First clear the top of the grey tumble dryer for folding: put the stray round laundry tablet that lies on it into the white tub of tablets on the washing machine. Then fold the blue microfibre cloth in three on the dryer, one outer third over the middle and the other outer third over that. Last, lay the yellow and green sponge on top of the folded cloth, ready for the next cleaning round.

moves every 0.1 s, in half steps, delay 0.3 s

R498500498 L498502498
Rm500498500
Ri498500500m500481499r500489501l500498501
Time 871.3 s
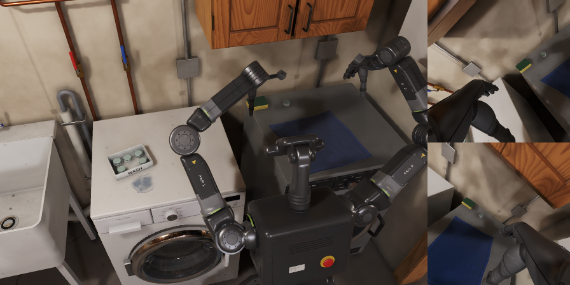C546 R631690506500600500479500598096t515488623i521606624m504606625r487607622l472604602e675695441 L532707502500600500521500402096t515512623i521394624m504394625r487393622l472396602e477692436

Ri496500500m500456485r500458494l502476507
Ri495500500m502444462r502436467l506446496 L498500496
Rm502457456r503447447l507438468
Ri498500500m502481467r502475452l504461454
Rm501495486l501487464
Rm500498493l501500485
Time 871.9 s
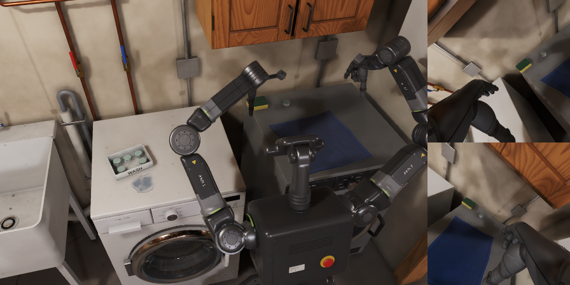C546 R631690506500600500479500598074t515488623i516605624m505548592r489543593l477552599e675695441 L532707502500600500521500402096t515512623i521394624m504394625r487393622l472396602e477692436

Rm500500495l501500497
Rr500500499l501500498 Lm500502500
Li498500500m500519499r500511501l500502501
Rl500500498 Li496500500m500544485r500542494l502524507
Rl500500498 Li495500500m501556462r502564467l506554496
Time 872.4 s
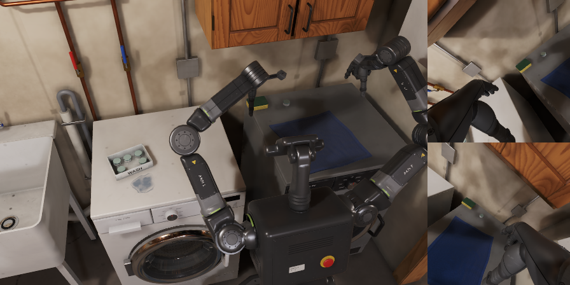C546 R631690506500600500479500598072t515488623i516605624m506544574r490540567l479539563e675695441 L532707502500600500521500402096t515512623i521394624m504394625r487393622l472396602e477692436

Lm502543456r503553448l507562468
Li498500500m502519467r502525453l504539454
Ll502513464
Lm501501493r500500492
Lm500500496r500500497
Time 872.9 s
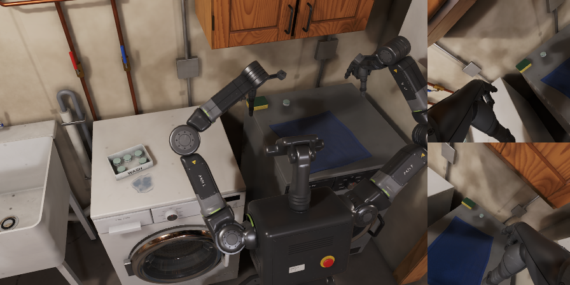C546 R631690506500600500479500598072t515488623i516605624m506544574r490540566l478539560e675695441 L532707502500600500521500402071t515512623i516396624m506456582r490460575l478461578e477692436

R503510494505502509500t500506501i499494501 Ll501500498
R509522489512506521500t500511501i499489501
R517532488515510532500t500512501i500489501 Ll500500498
R521536488517510534500t500513500i500488500 Ll500500498
R523540492519510534500t500513500i500487500
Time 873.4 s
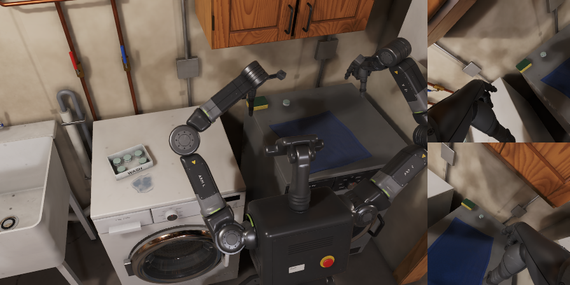C546 R631692506494600503481496598063t515493624i515599625m506544574r490540566l478539560e679699439 L531707502500600500521500402072t515512623i516395624m506456575r490460567l479461562e477692436

R522544496519510534500t500509500i500494500
R524546500519510534500t500513500i500488500m500500499r500501499l501500498 Ll500500499
R526548503519510534500t500502500i500497500m500500501l501500499
R528550505521510534500t500506500i500492500m500499500
R527550509519508534500t500499500i500501500m500500501r500500501
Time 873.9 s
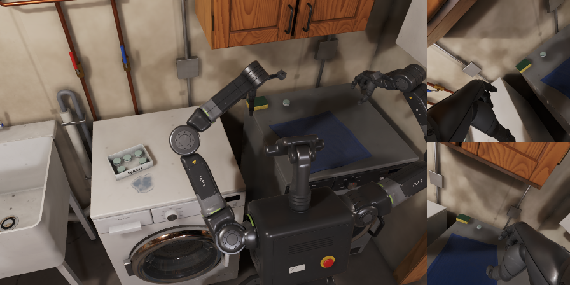C546 R636702505466592520494476597038t515511624i515584625m506544574r490540566l478539560e693721433 L532707502500600500521500402072t515512623i516395624m506456575r490460566l479461560e477692436

R527550513519508534500
R527552515519508534500
R524552519521506532500
R522554524521504534500
R519552530521502534500e494582463
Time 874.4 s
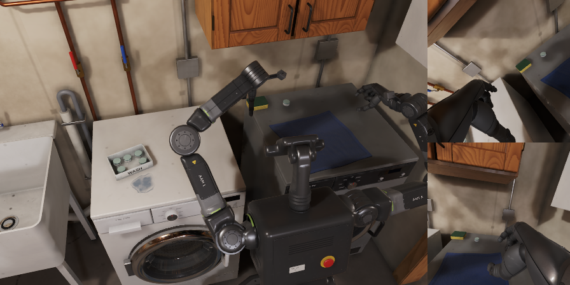C546 R643714509443573538511461591034t515513624i515580625m506544575r490540566l479539559e699749427 L532707502500600500521500402072t515512623i516395624m506456575r490460566l478461560e477692436

R514550536519502534500e489572471
R508546543519498534500e488556481
R499538548518494536500e488538495
R494532556512490535500e495514506
R490520559508488535500
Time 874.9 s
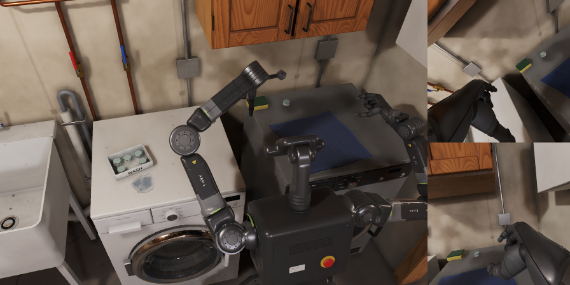C546 R646725518425545549526451583034t515513624i515580625m506544575r490540566l479539559e697769420 L532707502500600500521500402072t515512623i516395624m506456575r490460566l478461560e477691436

R486504561503486534500
R482492556496484536500
R481478550491482533500
R482470542485482531500
R482464534479482528500
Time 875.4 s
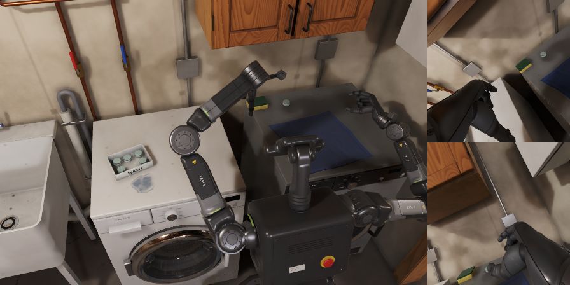C546 R643728533411517541531456584034t515513624i515580625m506544575r490540566l479539559e696769426 L532707502500600500521500402072t515512623i516395624m506456575r490460566l478461560e477692436

R483464528477482526500
R483462526476484522500e487474547
R479466528474486517500e478488556
R471470531471486511500e474486562
R460478536466488503500e464484575
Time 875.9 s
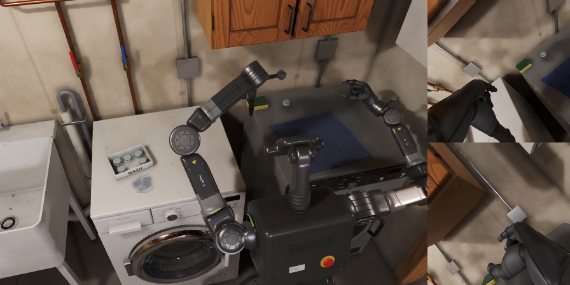C546 R639718542403500525525478594034t515513624i515580625m506544575r490540566l479539559e695760438 L532707502500600500521500402072t515512623i516395624m506456575r490460566l478461560e477692436

R452488541467492493500e460476576
R447500543470496481500e454474576
R445512543475498471500e453470570
R448524541479500468500
R448532541482502464500
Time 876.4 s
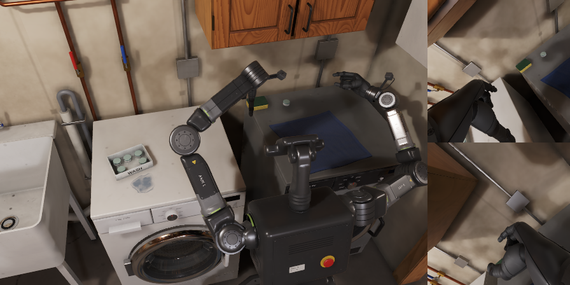C546 R629715552401506516516506599034t515513624i515580625m506544575r490540566l479539559e686756456 L531707502500600500521500402072t515512623i516395624m506456575r490460566l478461560e477692436

R450536537486502462500
R450538535488502461500
R452542533490504461500
R452542533492504461500
R452544533494504461500
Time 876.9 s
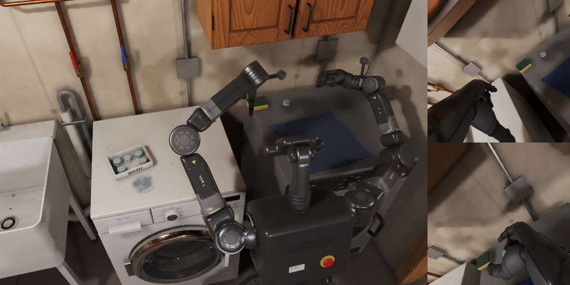C546 R617724563408538513520515597034t515513624i515580625m506544575r490540566l479539559e674748470 L532707502500600500521500402072t515512623i516395624m506456575r490460566l478461560e477692436

R452544533494504461500
R453546531494504459500
R455546530496504459500
R455548530498504460500
R455548530498504462500
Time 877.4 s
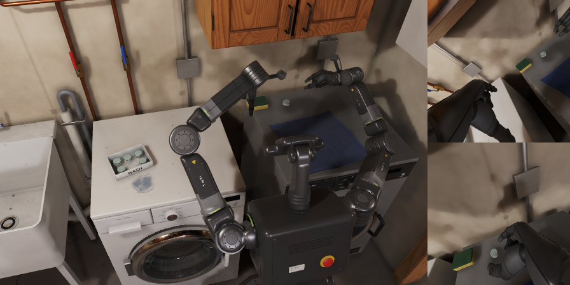C546 R606736572427567512528514595034t515513624i515580625m506544575r490540566l479539559e661742479 L531707502500600500521500402072t515512623i516395624m506456575r490460566l478461560e477692436

R455548528498504462500
R455546528500504462500
R457548528500504462500
R463542524499504468500
R479524512500502480500
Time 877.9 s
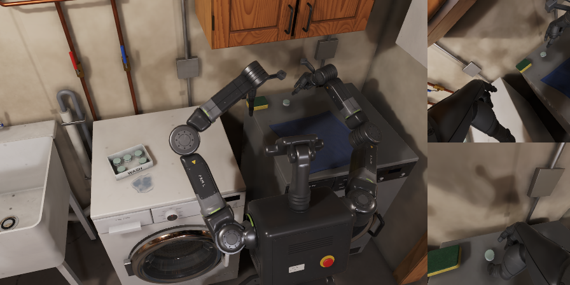C546 R596749580454588512534505594034t515513624i515580625m506544575r490540566l479539559e645737486 L531707502500600500521500402072t515512623i516395624m506456575r490460566l478461560e477691436

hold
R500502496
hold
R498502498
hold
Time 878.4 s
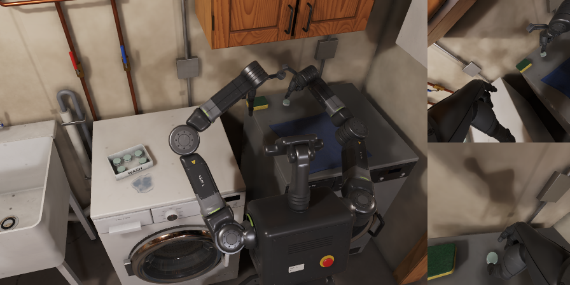C546 R592755583468594512536500593034t515513624i515580625m506544575r490540566l479539559e636736488 L531707502500600500521500402072t515512623i516395624m506456575r490460566l478461560e477691436

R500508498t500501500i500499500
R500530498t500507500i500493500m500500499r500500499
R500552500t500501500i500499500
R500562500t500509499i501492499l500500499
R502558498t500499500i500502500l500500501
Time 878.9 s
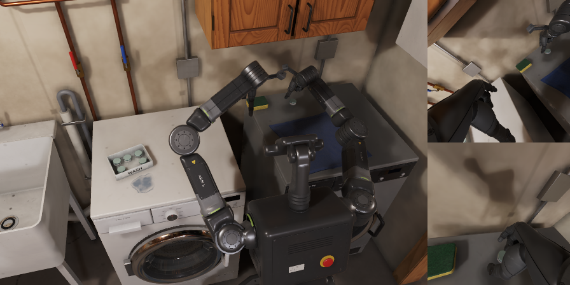C546 R592757583468594512536500593032t515514624i515579625m506544574r490540566l479539559e636737488 L531707502500600500521500402072t515512623i516395624m506456575r490460566l478461560e477691436

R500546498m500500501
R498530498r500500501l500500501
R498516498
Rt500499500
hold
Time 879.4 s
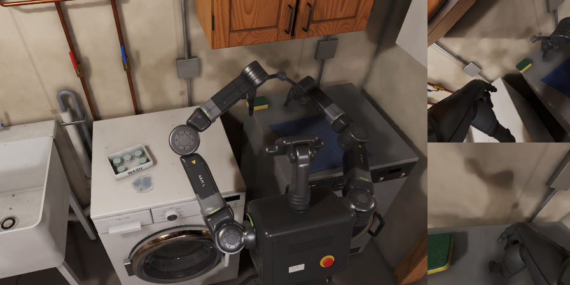C546 R592770584468594512536500593030t515516624i515578625m506544574r490540566l479539560e639744488 L531707502500600500521500402072t515512623i516395624m506456575r490460566l478461560e477691436

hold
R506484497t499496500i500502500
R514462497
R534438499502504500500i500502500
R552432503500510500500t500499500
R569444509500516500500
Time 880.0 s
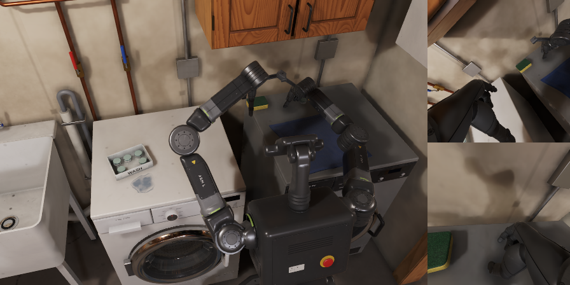C546 R593769584468594512536500593032t515514624i515579625m506544575r490540566l479539560e639742488 L531707502500600500521500402072t515512623i516395624m506456575r490460566l478461560e477692436

R573464512500520500500
R569484511500518500500
R555492510500512500500
R534498503
R512498499
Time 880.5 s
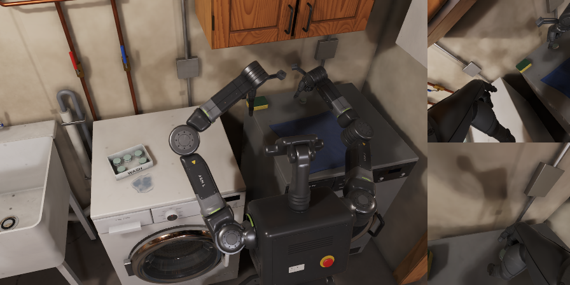C546 R608756586470594516546500589035t515512624i515581625m506544575r490540566l479539560e641736487 L531707502500600500521500402072t515512623i516395624m506456575r490460566l478461560e477691436

hold
hold
hold
hold
R498500496
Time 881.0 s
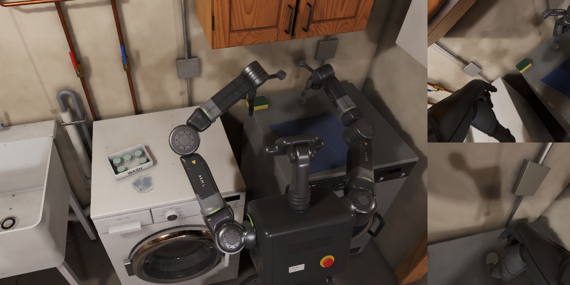C546 R613755587470594517549500587035t515512624i515581625m506544575r490540566l479539560e642735486 L531707502500600500521500402072t515512623i516395624m506456575r490460566l478461560e477691436

hold
hold
R498502496
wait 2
R498524496t500503500i500498500
R497548494t501510499i501491499m500500498r500500498l500500498
R497564494t500503500i500497500m500500499r500500499l500500499
R498560496t501510499i501490499m500500498r500500498l501500498
R498548496t499497500i499504500m500500501r500500501l501500501
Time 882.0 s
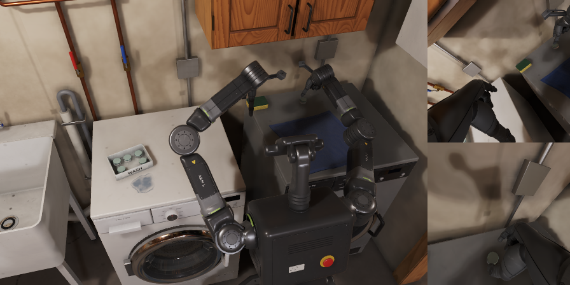C546 R613758587470594517549500587033t515513624i515580625m506544575r490540566l479539560e644738486 L531707502500600500521500402072t515512623i516395624m506456575r490460566l478461560e477691436

R498536496
R498520498i499506501l500500501
hold
R498502498
Rt500498501
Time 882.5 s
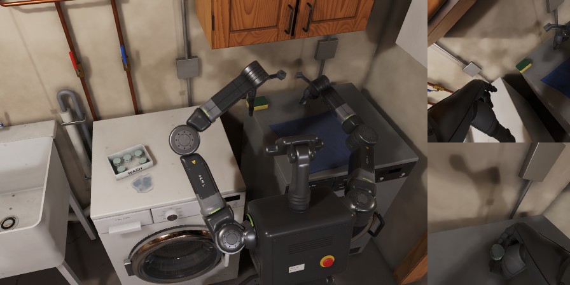C546 R613770586470594517549500587029t515517624i515577625m506544574r490540566l479539560e647744486 L531707502500600500521500402072t515512623i516395624m506456575r490460566l478461560e477691436

hold
Rt500505501i500494500
Rt500505500
Rt500505500i500494500
Rt500506500i500493500
Ri500493500
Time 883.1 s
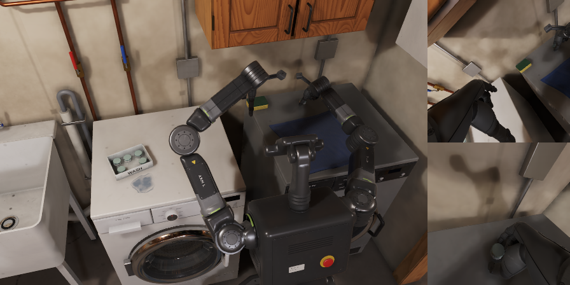C546 R613770586470594517549500587027t515517625i515575626m506544574r490540566l479539560e647743486 L531707502500600500521500402072t515512623i516395624m506456575r490460566l478461560e477692436

Rt500506500i500493500
Rt499507499i500493499
Rt499507499i500493499
Ri501495499
Rt500511497i501490497m500500498r500500498l500501498
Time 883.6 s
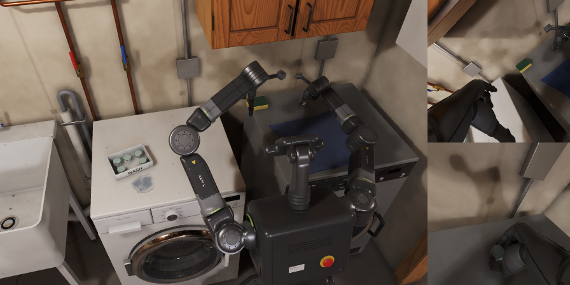C546 R613770586470594517549500587019t516521625i515567626m506544574r490540566l479539560e647743486 L531707502500600500521500402072t515512623i516395624m506456575r490460566l478461560e477692436

Rt501517496i503485496m500500497r500500497l501500497
Rt501517496m500500497l501500497
R500494496i502486496m500500497r500500497l501501497 L488506497
R501478492m500500497r500500497l501501497 L467516493500502500500
R492456481m500500497 L441528490500504500500
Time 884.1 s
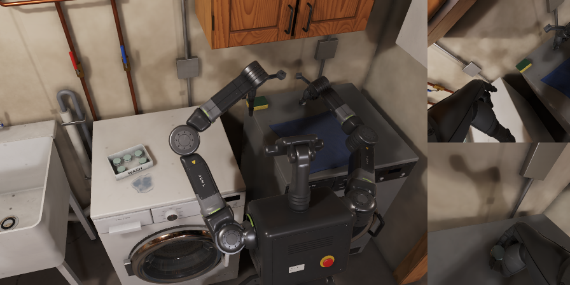C546 R612770586470594517549500587016t516523625i516565626m506544572r490540563l479539557e647744486 L531707502500600500521500402072t515512623i516395624m506456575r490460566l478461560e477692436

R475438465502498500500m500500497r500500497l500500498 L423534486500506500500
R453434451500492500500 L413536485500508500500
R436442439500486500500m500500497r500501497l500500498 L409538485500508500500e423542464
R423454432500480500500 L407540484500510500500e426542458
R415464429500478500500m500500497r500501498l500501498 L407540484500510500500e430546457
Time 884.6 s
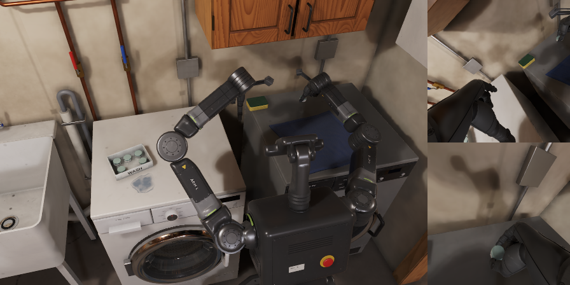C546 R608760581470594517548500588016t515523625i515565626m506544567r490540559l479540554e649739485 L517713500500600500518500402072t515512623i516395624m506456575r490460566l478461560e464698432

R413470429500476500500 L407540484500510500500e436550457
R409478428498474500500 L405540484500510500500e440550454
R411484431498472500500t502516496m500501498r499501499l500501499 L407540484500510500500
R411488431500472500500 L409538485500510500500
R411492431500472500500 L409540487500510500500
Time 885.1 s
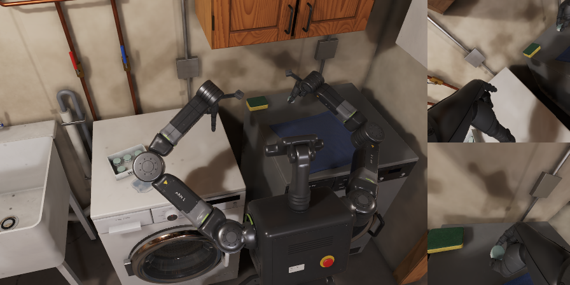C546 R587750563468594511530499595016t515523625i515565626m506544564r490541557l478541551e649737484 L493723497500600500509500400072t515512623i516395624m506456575r490460566l478461560e446710421

R407494430500470500500r500502499 L407540484500510500500
R408496432500470500500 L411540485500510500500
R409500430500470502500 L413542485500510500500e474536455
R409504430498472502500 L419544488500508500500e478532456
R409508430498472500500e452508513 L427542489500506500500
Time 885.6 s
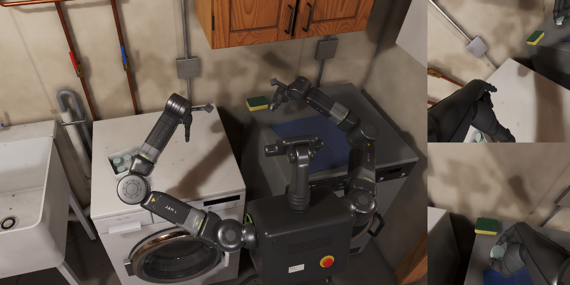C546 R564748546467594503505499600016t516524624i515565626m506545562r490543556l478542551e644736486 L470733493500600500500500400072t515512623i516395624m506456575r490460566l478461560e436723409

R408510432500472500500 L443540490500504500500
R408516432500474500500 L459538492500504500500
R410514433500476502500 L477526494
R412518433500478502500 L490514495
R412524433500482500500
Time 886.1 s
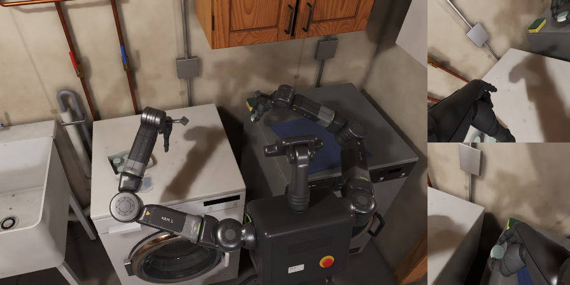C546 R540750529467594494481500598016t516524624i515565626m506545562r490543556l478542551e632737489 L453743491501600500494500400072t515512623i516395624m506456575r490460566l478461560e432730400

R412530435500486500500
R414536437
R418544437500496502500
R427550444
R444554456
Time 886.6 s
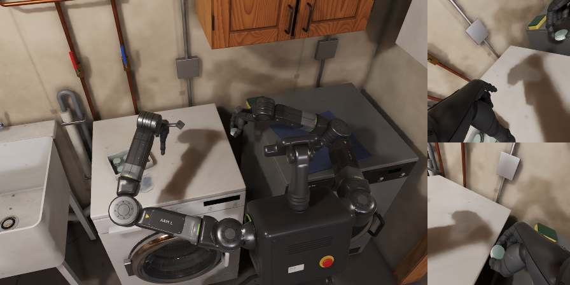C546 R517756512468594489468500595016t516524624i515565626m506545562r490543556l478542551e616738490 L452745491501600500494500400072t515512623i516395624m506456575r490460566l478461560e431731399

R463548470
R482538484
R493524491
R498516496
R498510496
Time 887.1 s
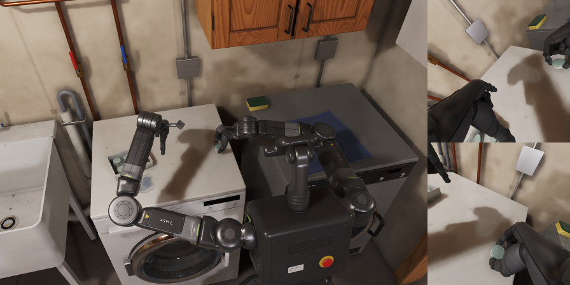C546 R504768502467594489467500594016t516524624i515565626m506545562r490543556l478542551e606743489 L452745491501600500494500400072t515512623i516395624m506456575r490460566l478461560e431731399

hold
R502502498
hold
hold
hold
hold
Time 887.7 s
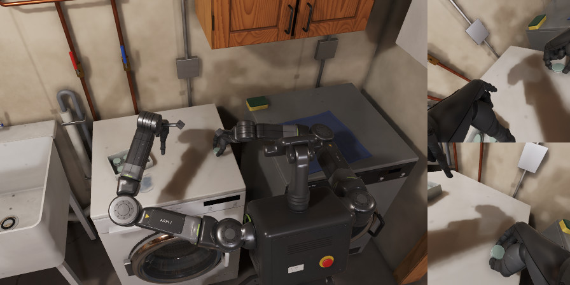C546 R503770502467594489467500594016t516524624i515565626m506545562r490543556l478542551e605744489 L452745491501600500494500400072t515512623i516395624m506456575r490460566l478461560e431731399

R504502500 L504500498
R506502501
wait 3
Rt500508499i501491498 L504500498t500495501i500504501
Rt500501500i500499500 Lt500490501i500510501
Rt500499500i500501500 Lt500489501i500511501
Rt500499500i500502500 Lt500487500i500513500
Rt500498500i500502500 Lt500488500i500513500
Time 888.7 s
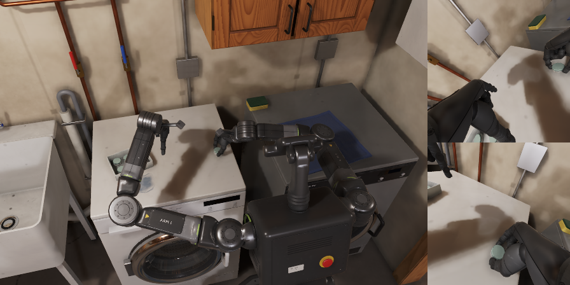C546 R504770502467594489467500594017t516523625i515565626m506545562r490543556l478542551e606744489 L452745491501600500494500400068t515510624i516397625m506456575r490460566l478461560e431731399

Rt500498500i500503500 Lt499487500i499512500
Rt499492500i500511500m500499504r500499502l500499501 Lt500494500i500506500m500500499r500500499
Rt499491499i500512499m500499506r500498506l501498505 Lt500498500i500502500
Rt499491499i500511499m500500507r500498504l500498504 Lt500499500i500502500
Rt499493499i500505499m500500506r500497504l501499506 Lt500494500i500507500m500500499l501500499
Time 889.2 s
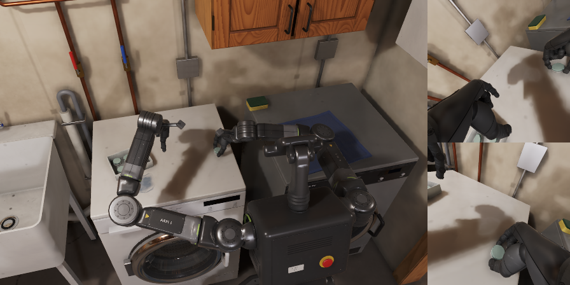C546 R504770502467594489467500594020t516521625i515568626m506545562r490543556l478542551e606744489 L452745491501600500494500400039t515491624i515417625m506456575r490460566l478461560e431731399

Rt499496500i500499500m500500506r500498504 Lt500501500i500501500m500501500l501500500
Ri500497501m500499504l501500504 Lt500494500i500505500l501500499
Rt499500501l500500502 Lt500501500i500497500m500500501r500500501l500500501
Rt499501501m500500501r500500502
Rt500505501i500498500r500501502l500500501
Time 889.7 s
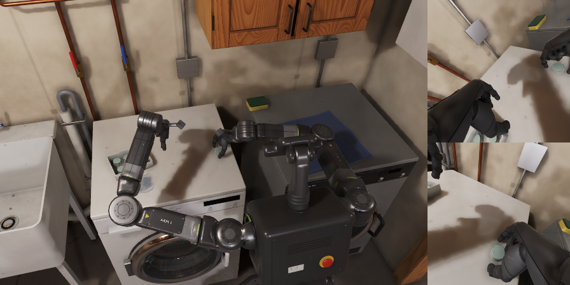C546 R504770502467594489467500594035t515511624i515579625m506544572r490539563l479540557e606744489 L452745491501600500494500400034t515487624i515421625m506456574r490460566l479461559e431731399

Rt500505500
Rt500505500
Rt500502500i500498500
Rt500507499i500492499m500500499r500500499l501500499 L504502498
Rt500513498i501487498m500500497r500500497l501500497
Rt500503500i500502500m500500501r500500501l500499500 L504500498
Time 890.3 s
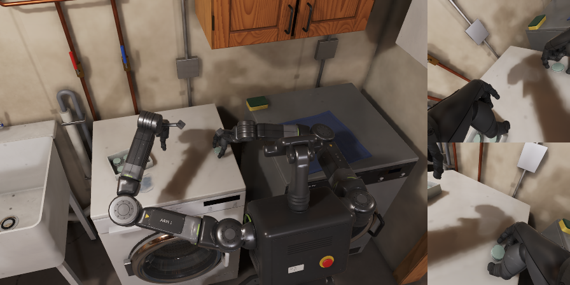C546 R504770502467594489467500594031t515514625i515576626m506544574r490540566l478540560e606744489 L452745491501600500494500400035t515487624i515419625m506456575r490460566l479461560e431731399

Rr500500501 L506500499
R502496498t499495501i499509501m500500502r500500502l500500502
R506486499t499495500 L506500501
R508472501i500501500 L508500501
R510464501t500499500
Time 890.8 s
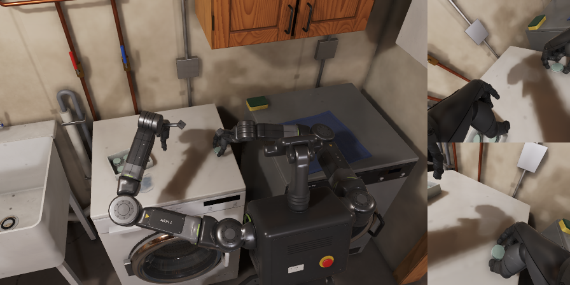C546 R504770502468594489467500594025t515519624i515575625m506544574r490540566l478539559e606744489 L453745491501600500494500400035t515487624i515419625m506456575r490460566l479461560e431731399

R510460501 L508500499
R512454501t500501500 L508500499
R520446504 L516502502500502502500
R533438507500500498500 L526502503
R553436509500502496500 L538502506500504500500
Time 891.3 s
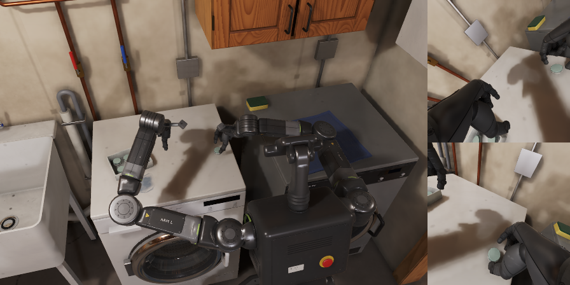C546 R506761502467594489467500594028t515517624i515576626m506544574r490540566l479539560e606739489 L454745491501600500494500400035t515487624i515419625m506456575r490460566l479461560e431731400

R575438512503502494500e544474500 L550502507
R591446515503504494500e560480500 L559506510500504500500
R601456516503504494500 L565508511500504500500
R605466517501506492500 L567510511500506500500
R607472517501504490500 L569510511502506500500e513486529
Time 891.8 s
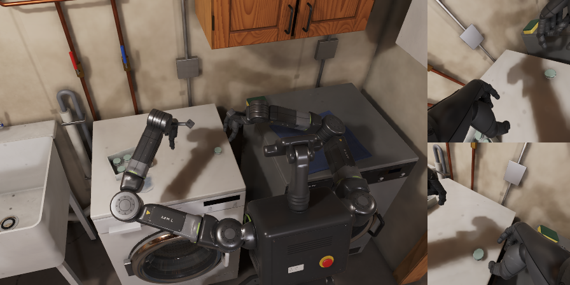C546 R520746506470595491469500595028t515517624i515576626m506544574r490540566l479539560e616732489 L464745493500600500491500400035t515487624i515419625m506456575r490460566l479461560e432730403

R607478517501504490500 L571510513502506500500e515484534
R607482517503504490500 L571510511500506500500e516484536
R609488517503506490500 L573514512500506500500
R609492517503506490500 L569516511500506500500
R611496517503506492500 L565516511500506500500
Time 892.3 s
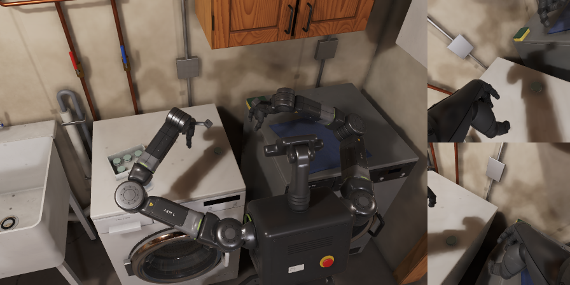C546 R547739510477597493473500596028t515517624i515576626m506544574r490540566l479539560e636729487 L481748496500600500486500401035t515487624i515419625m506456575r490460566l479461560e435727411

R611504517503504492500 L561518510500506500500
R607510517501504492500 L557518510
R599516516501504492500 L549518509500504500500
R583518513 L538518506e514492522
R567522511500502496500 L532518503
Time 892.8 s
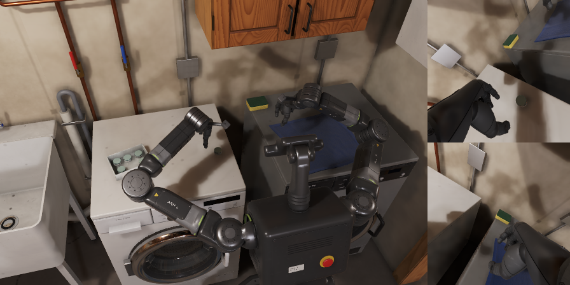C546 R575738515484599497477500597028t515517624i515576626m506544574r490540566l479539560e656731481 L497752499500600500482500402035t515487624i515419625m506456575r490460566l479461560e440725420

R546518507 L526514503502502498500
R522512502
L502504500500500500500
hold
hold
